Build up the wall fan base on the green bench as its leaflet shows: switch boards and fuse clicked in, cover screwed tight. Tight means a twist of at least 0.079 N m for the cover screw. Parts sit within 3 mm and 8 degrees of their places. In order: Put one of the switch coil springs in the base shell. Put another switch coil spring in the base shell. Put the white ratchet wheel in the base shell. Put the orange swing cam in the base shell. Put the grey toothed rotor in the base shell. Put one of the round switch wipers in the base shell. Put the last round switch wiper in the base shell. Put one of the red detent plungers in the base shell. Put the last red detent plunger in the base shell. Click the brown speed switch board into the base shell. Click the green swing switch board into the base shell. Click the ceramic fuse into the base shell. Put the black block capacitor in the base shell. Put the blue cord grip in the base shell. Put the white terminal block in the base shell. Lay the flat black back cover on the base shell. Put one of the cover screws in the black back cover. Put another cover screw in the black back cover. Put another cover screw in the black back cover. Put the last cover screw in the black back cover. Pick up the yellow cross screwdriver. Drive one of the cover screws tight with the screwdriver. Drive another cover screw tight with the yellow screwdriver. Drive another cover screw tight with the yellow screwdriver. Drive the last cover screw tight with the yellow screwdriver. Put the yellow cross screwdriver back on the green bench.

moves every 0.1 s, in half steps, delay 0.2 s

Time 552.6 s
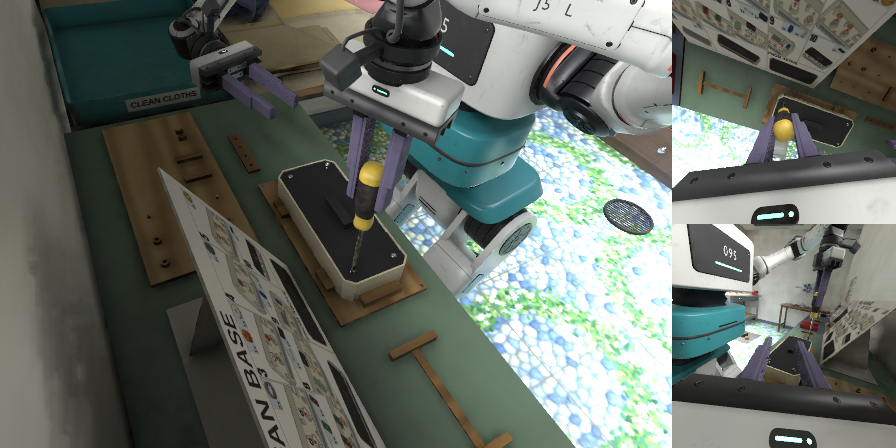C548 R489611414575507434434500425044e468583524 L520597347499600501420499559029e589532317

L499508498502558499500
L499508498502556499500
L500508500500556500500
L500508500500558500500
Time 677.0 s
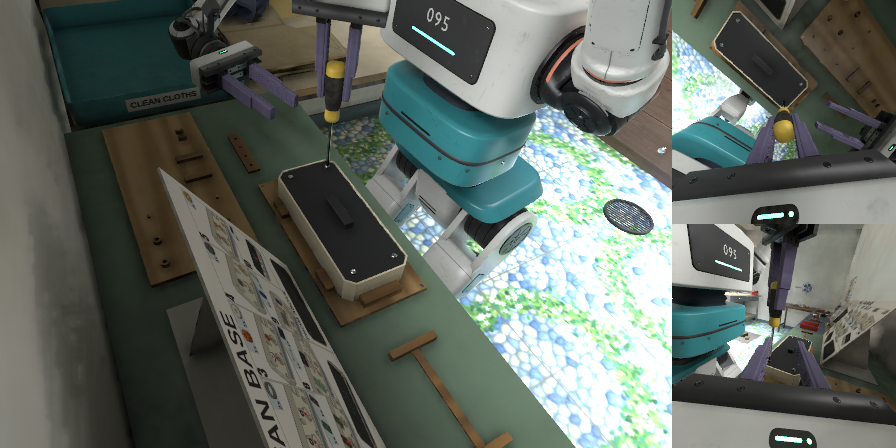C548 R489611414575507434434500425044e468582524 L508598406500600502401500516029e561512354

L500508500500552500500
L500506500500556500500
L500506500500558500500
L500506500500558500500
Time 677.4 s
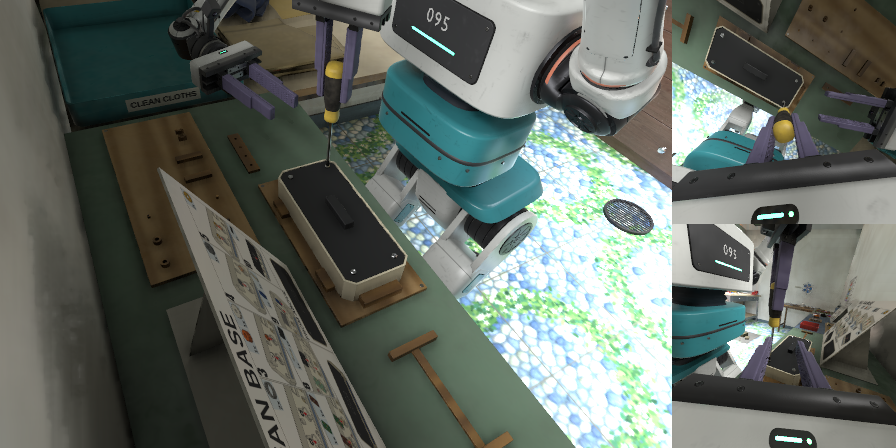C548 R489611414575507434434500425044e468582524 L508598406501600501410500543029e559514351

L499508498502558499500
L499508498502558499500
L503508498501558502500
L503506498501558502500
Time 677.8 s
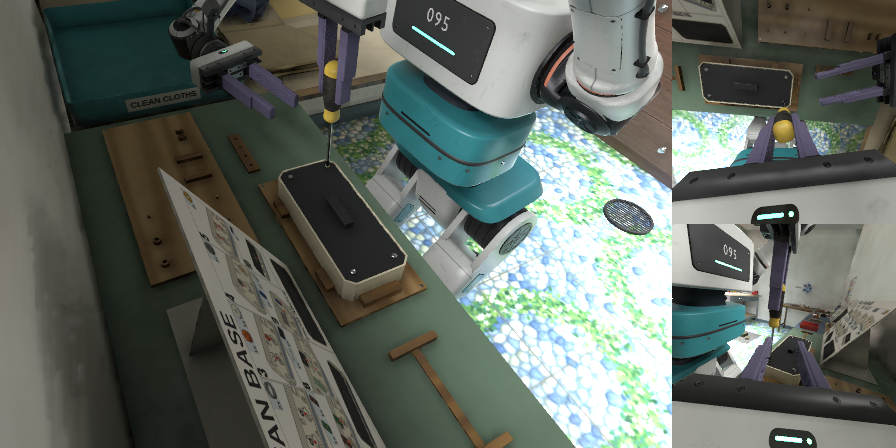C548 R489611414575507434434500425044e468582524 L508598406502600501437500577029e555519348

L500508500500558500500
L498508501499558498500
L500508500500558500500
L500506500500558500500
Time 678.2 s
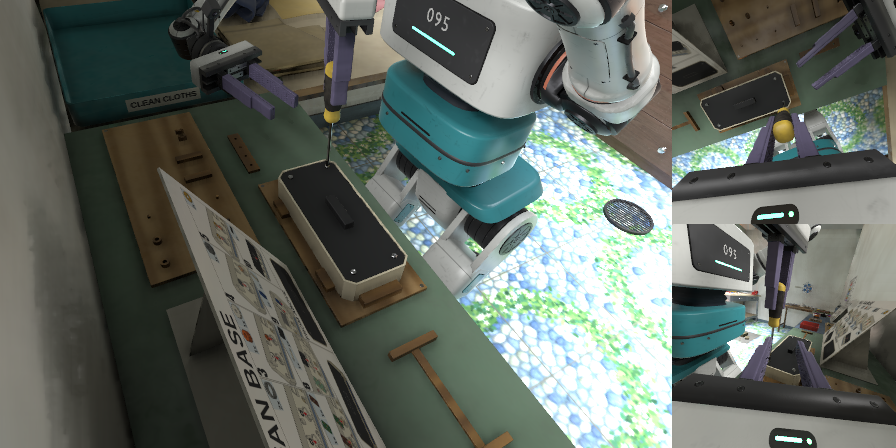C548 R489611414575507434433500425044e468582524 L509598406501600501475500597029e552524344

L500508500500558500500
L498508497502556499500
L499508496502556499500
L500508500500558500500
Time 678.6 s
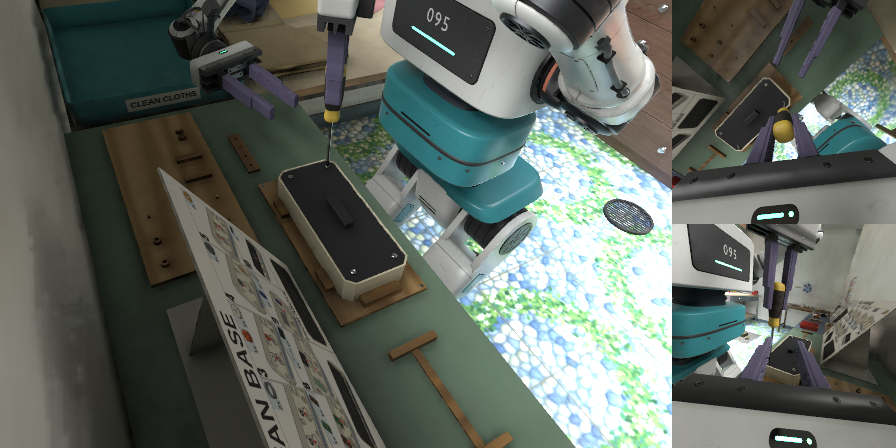C548 R489611414575507434433500425044e468582524 L509598406502600500518500598029e549529343

L501508502498558501500
L500506500500558500500
L502508499500558500500
L500508500500558500500
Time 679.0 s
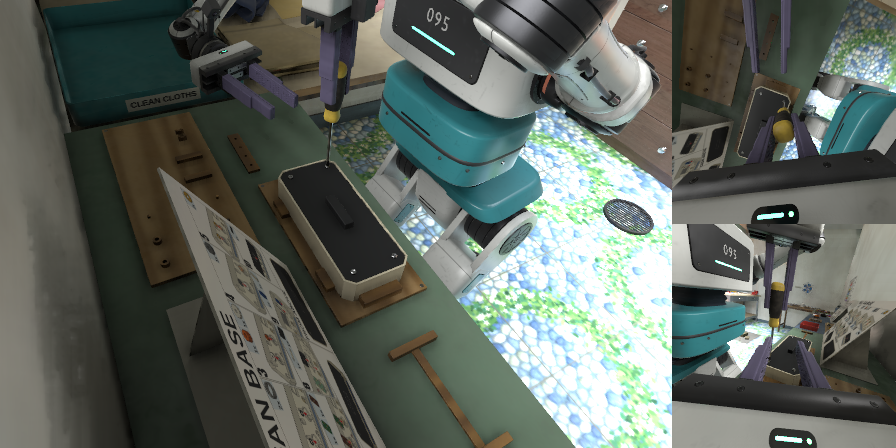C548 R489611414575507434434500425044e468582524 L509598406502600499558500582029e546534342

L500508500500558500500
L498508497502558499500
L498508497502558499500
L500508500500558500500
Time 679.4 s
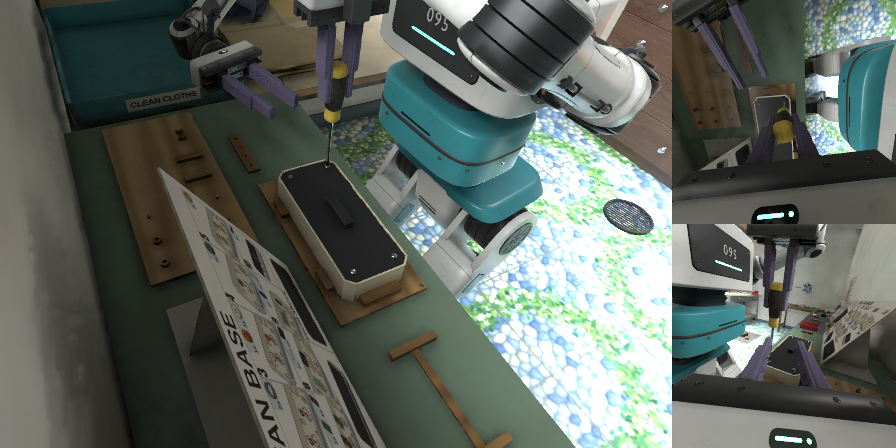C548 R489611414575507434434500425044e468582524 L509598405501600499587500550029e544538341

L501506502498558501500
L500506500500558500500
L500508500500558500500
L500508500500558500500
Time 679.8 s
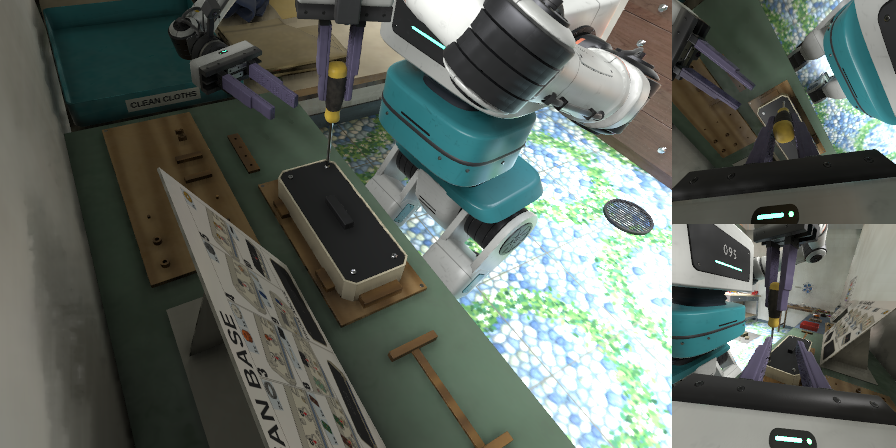C548 R489611414575507434434500425044e468582524 L509598405500600498600500508029e542542340

L500508500500558500500
L500508500500558500500
L500508500500558500500
L500508500500558500500
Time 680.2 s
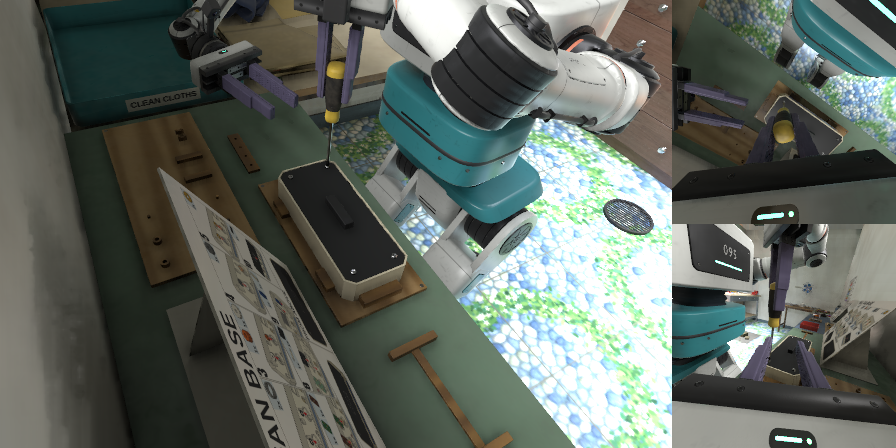C548 R489611414575507434434500425044e468582524 L509598405500600498594500466029e540546340

L500506500500556500500
L500508500500556500500
L498508501499558498500
L498508501499558498500
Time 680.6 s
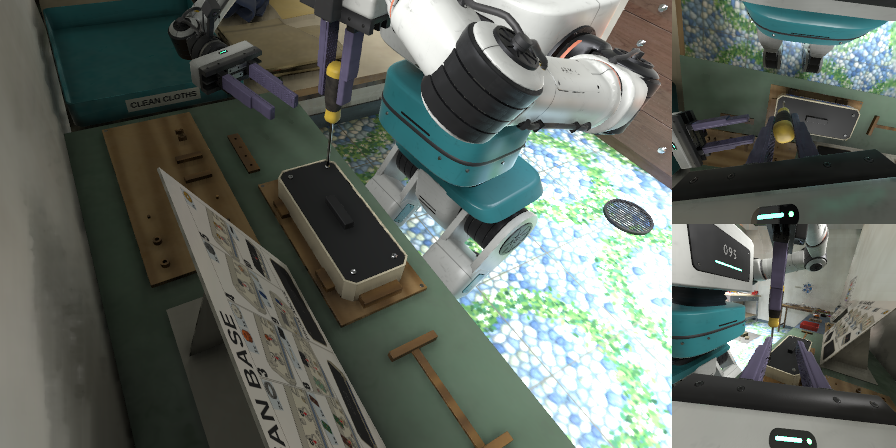C548 R489611414575507434434500425044e468582524 L509598405499600499571500430029e538550340

L500506500500558500500
L500508500500558500500
L500508500500558500500
L500508500500558500500
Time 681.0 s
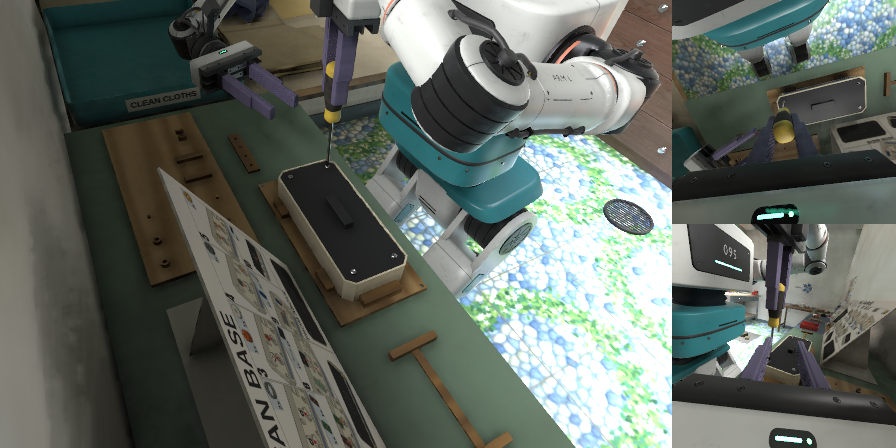C548 R489611414575507434434500425044e468582524 L509598405499600499535499406029e537554340

L502508499500558500500
L499506498502558499500
L500502497502542499500
L502498499500516500500
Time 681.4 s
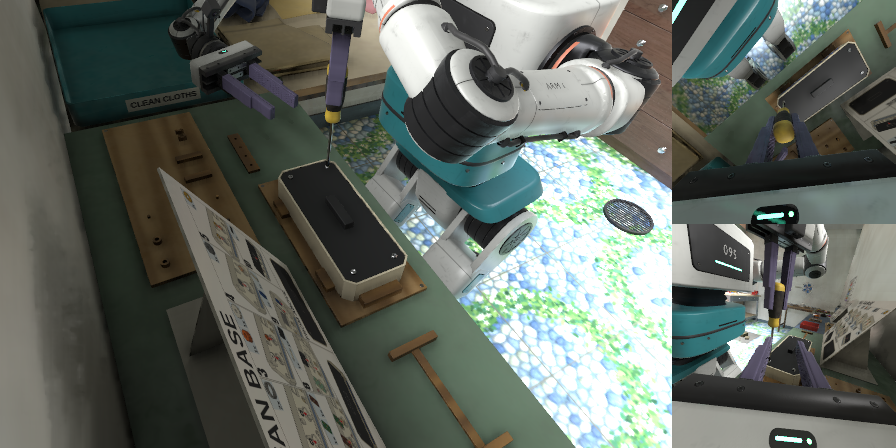C548 R489611414575507434434500425044e468582524 L508598405498600500492499400029e536557340

L502498499500498500500
L498498501499492498500
L498498501499494498500
L500496500
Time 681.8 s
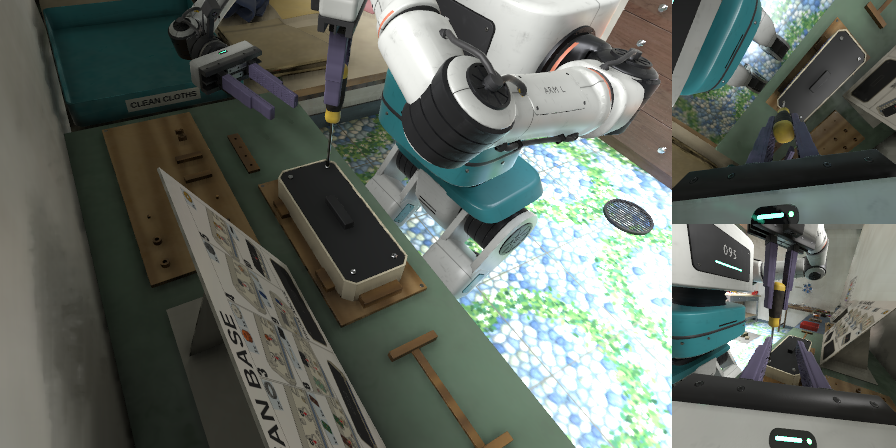C548 R489611414575507434434500425044e468582524 L508598405498600500481500402029e536559340

L502494499
L500494500
hold
hold
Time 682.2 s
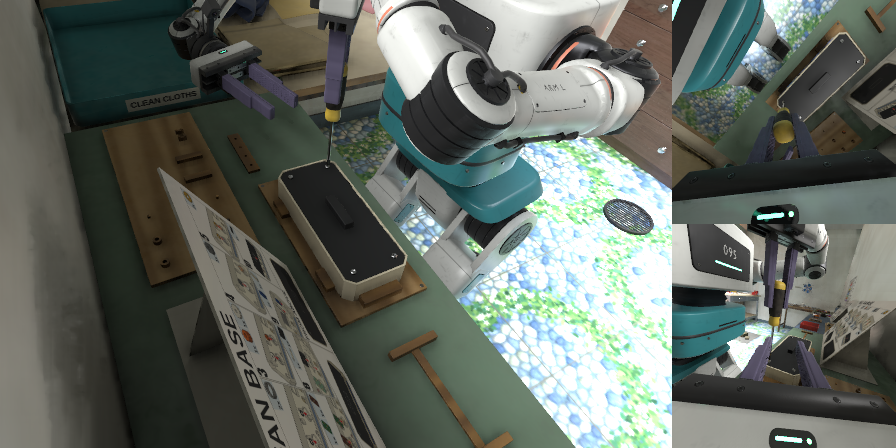C548 R489611414575507434434500425044e468582524 L508597405499600500483500401029e535558340

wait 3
Le503492498
hold
L500498500500480500500e514466492
L502498499500444500500e532426490
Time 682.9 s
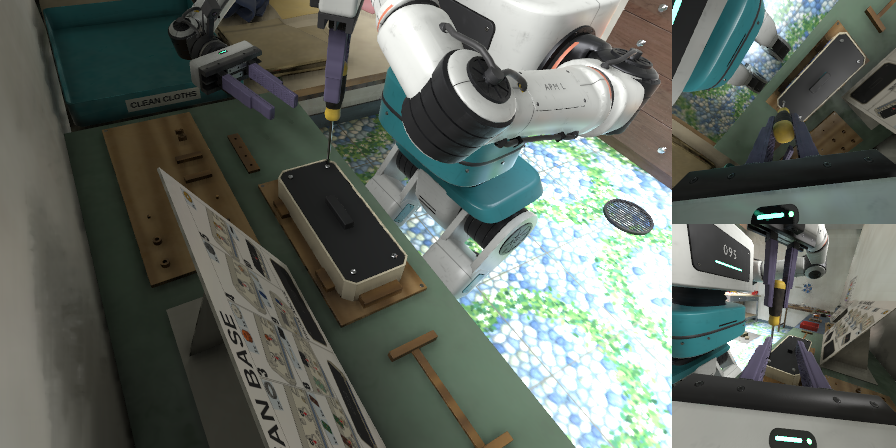C548 R489611414575507434434500425044e468582524 L508597405499600500483500401029e536557340

L500498497500418500500e537420494
L502500499501412502500e526446499
L498500501500412500500e514466502
L500498500500410500500e511472505
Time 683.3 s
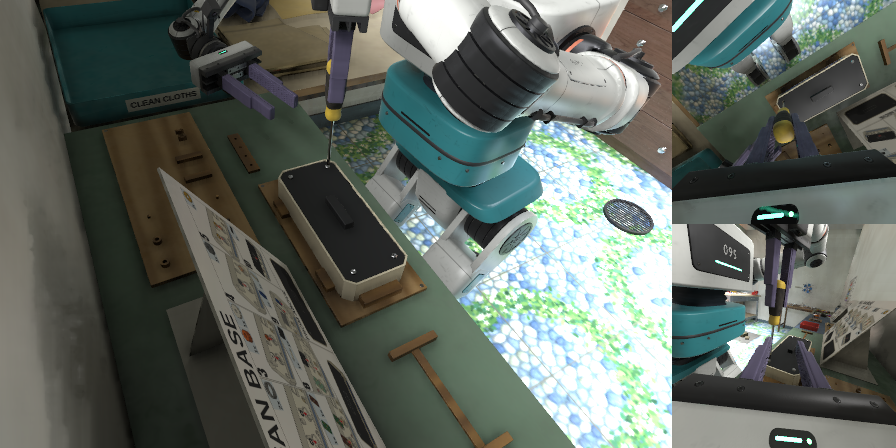C548 R489611414575507434434500425044e468582524 L509597405499600499520499402029e541545339

L502498499500410500500e513474505
L502500499500412500500e513474505
L500498500500412500500e513474508
L500498500500412500500e513472508
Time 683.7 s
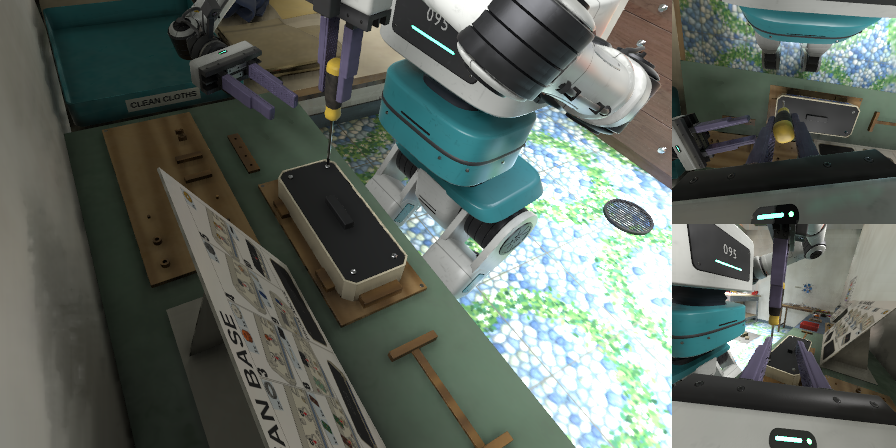C548 R489611414575507434434501425044e468582524 L509597405500600499578499437029e544538340

L500500500500412500500e514472510
L500500500500412500500e509480509
L501500502500410500500e506486505
L502500499500410500500e510480508
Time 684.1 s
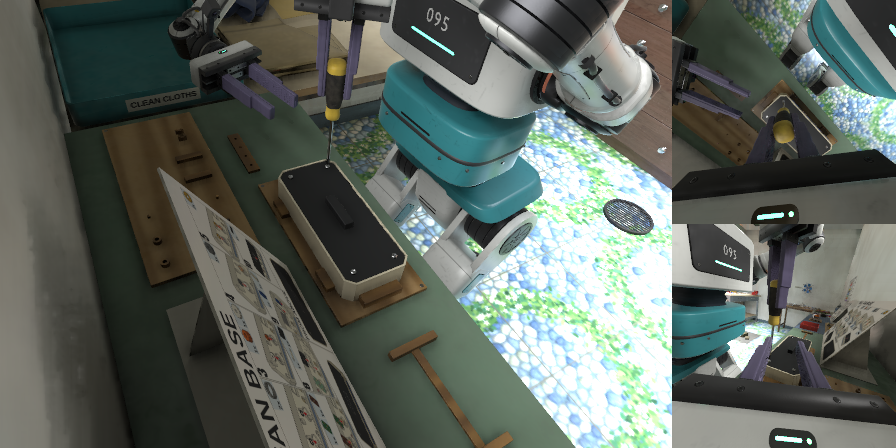C548 R489611414575507434434500425044e468582524 L509597405501600499600499499029e547532342

L500500500500412500500e514474510
L500498500500412500500e516472513
L501500502500412500500e516472513
L501500502500412500500e518472515
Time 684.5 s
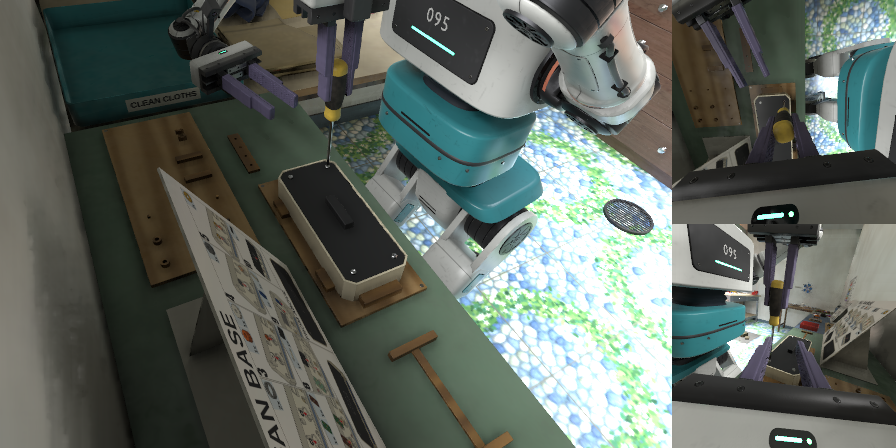C548 R489611414575507434434500425044e468582524 L509597405501600499578499563029e550527343

L500500500500410500500e519472516
L500498500500410500500e519472516
L500498503500412500500e520472518
L500500503500412500500e521472519
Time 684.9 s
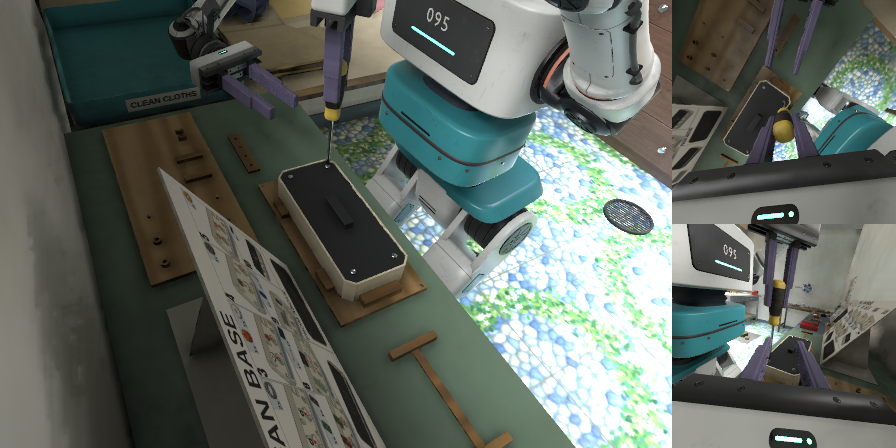C548 R489611414575507434434500425044e468582524 L509597405502600500521500598029e554521346

L500500500500412500500e524472520
L500498500500412500500e525472522
L500498500500412500500e520476518
L498500501500410500500e510488508
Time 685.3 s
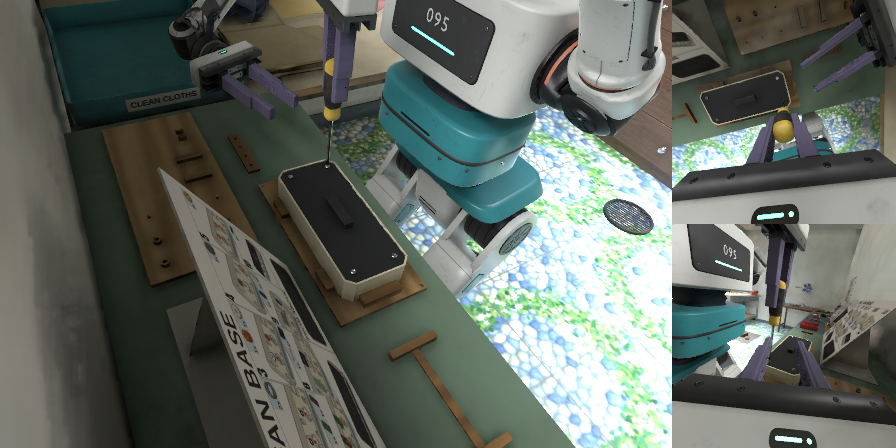C548 R489611414575507434434500425044e468582524 L509597406501600501455500589029e558515351

L500500500500410500500e504500495
L500500500500412500500e506498498
L500500500500432500500e508494504
L500500500500468500500
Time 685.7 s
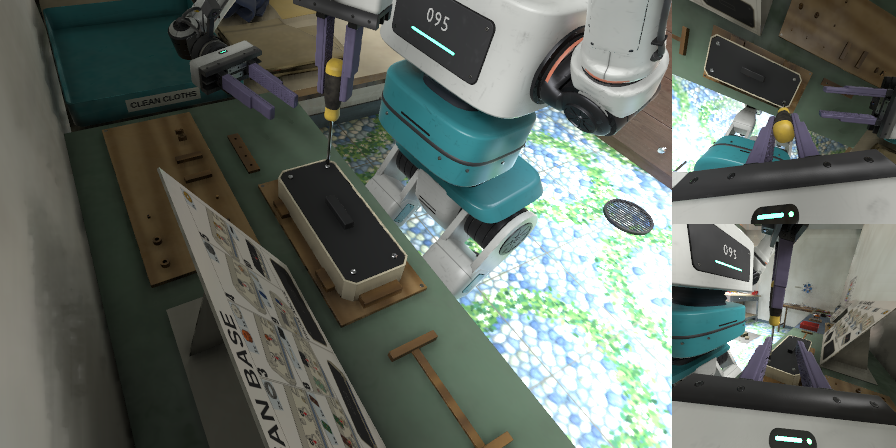C548 R489611414575507434434500425044e468582524 L508597406500600501408500540029e560512353

hold
hold
hold
hold
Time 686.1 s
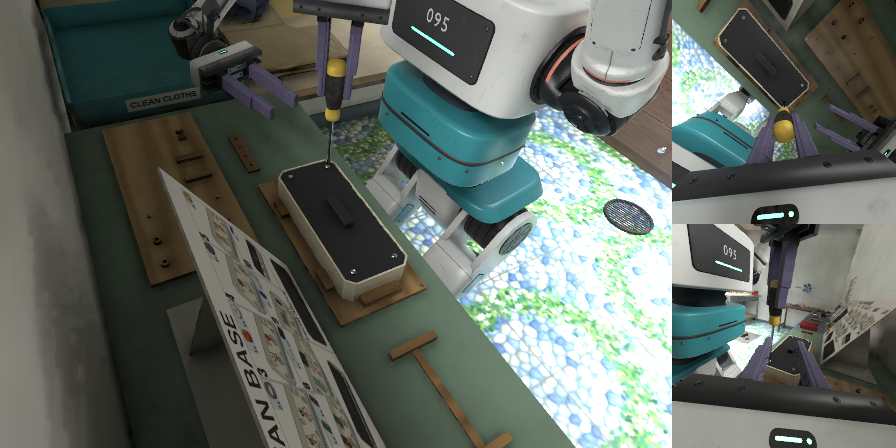C548 R489611414575507434434500425044e468582524 L508597406500600502401500510029e561511354

hold
hold
hold
L500500500500498500500
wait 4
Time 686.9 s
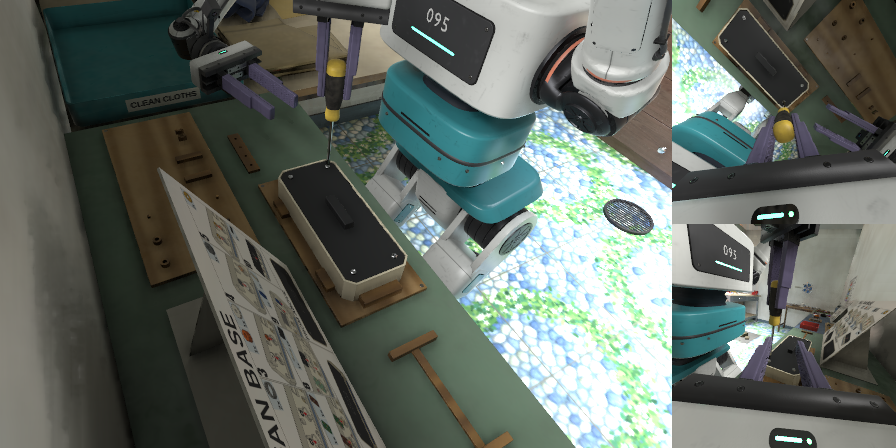C548 R489611414575507434434500425044e468582524 L508597405500600502400500510029e561511354

hold
hold
hold
hold
L498500501
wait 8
L500502500
L500504500
L500506500
L500506500
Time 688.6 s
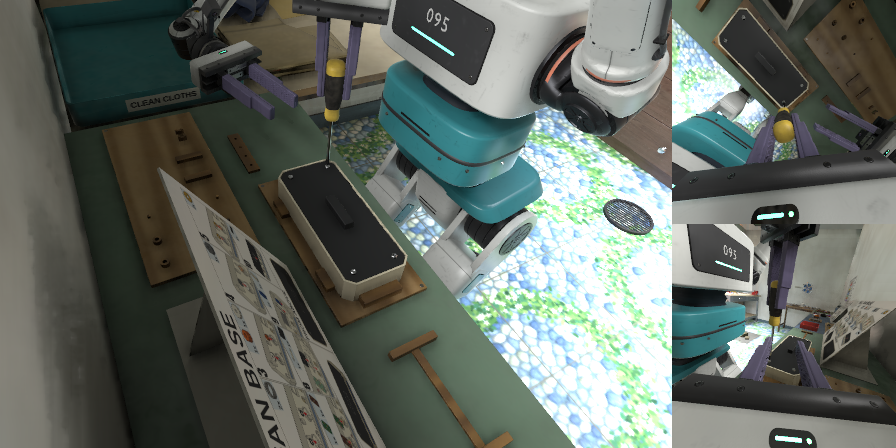C548 R489611414575507434434500425044e468582524 L508597406500600502400500510029e561511354

L500506500
hold
hold
hold
L500504500
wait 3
L500506500
hold
L500508500
L500508500500514500500
L500508500500536500500
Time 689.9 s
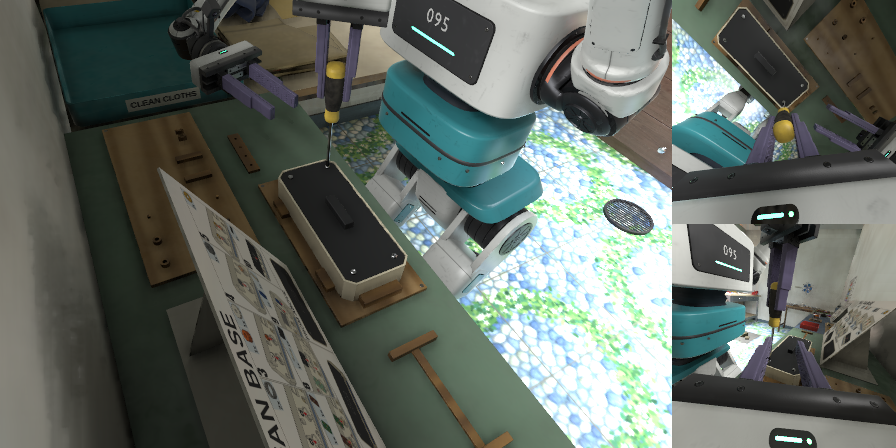C548 R489611414575507434434500425044e468582524 L508598406500600502400500509029e561512354

L502508499500552500500
L502506499500558500500
L502508499500558500500
L502508499500556500500
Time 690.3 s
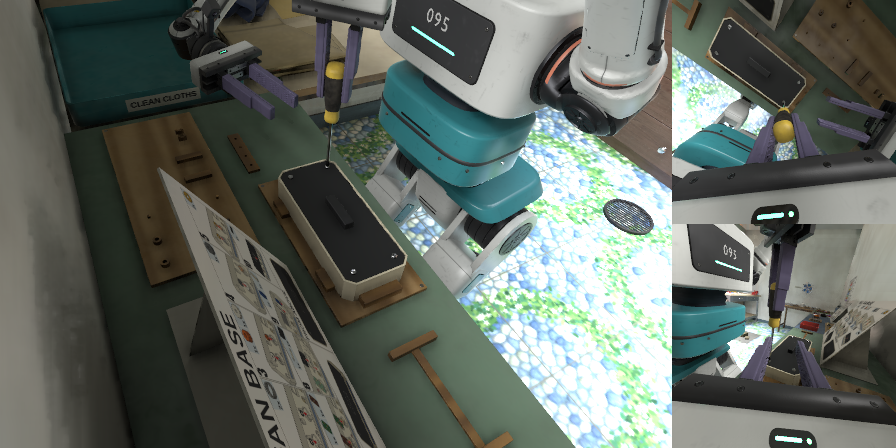C548 R489611414575507434434500425044e468582524 L508598406500600501405500532029e559514351

L499508496502558499500
L499508496502558499500
L500508497500558500500
L503508500498558501500
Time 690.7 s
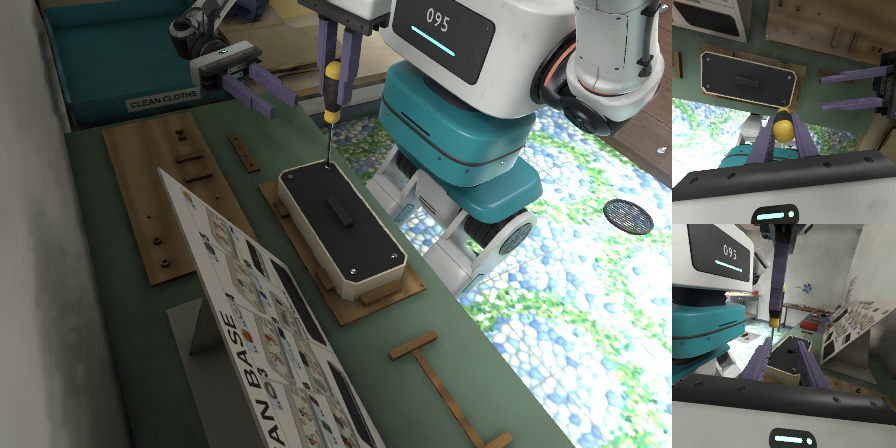C548 R489611414575507434434500425044e468582524 L509598406501600502428499569029e555519347

L497508500499558498500
L497508500499558498500
L499508498500556500500
L500508500500558500500
